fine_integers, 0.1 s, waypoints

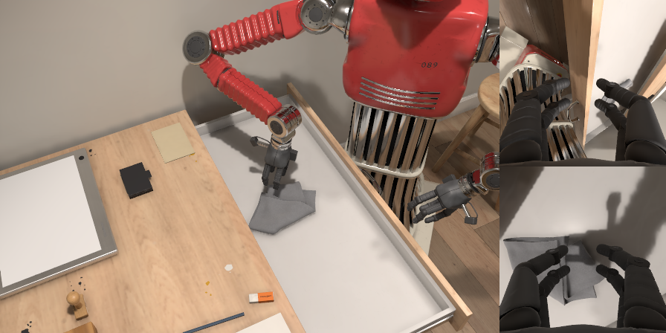R 295 -296 587, 7 -11 -99, -100 -1 -7, 42, tips 18 -29 146, 18 29 147, -18 29 147, -18 -29 146. L 327 137 637, 15 -56 -81, 60 -60 53, 39, tips 19 27 146, 18 -27 146, -18 -28 146, -18 28 146. Camera 1215 30 1793, -59 -26 -76, -35 93 -4
29489,-29567,58750,22038,-21923,1903,4177,1835,-2904,14630,1842,2873,14660,-1842,2943,14664,-1842,-2934,14629,32660,13720,63721,23678,8587,-653,3898,1882,2750,14593,1842,-2748,14620,-1842,-2793,14630,-1842,2783,14619

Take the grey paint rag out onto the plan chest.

28487,-28172,58568,18990,-24173,1754,4179,1835,-2841,14649,1842,2902,14676,-1842,2955,14682,-1842,-2954,14650,32581,13692,63696,23679,8587,-655,3987,1882,2753,14589,1842,-2750,14625,-1842,-2857,14645,-1842,2816,14626
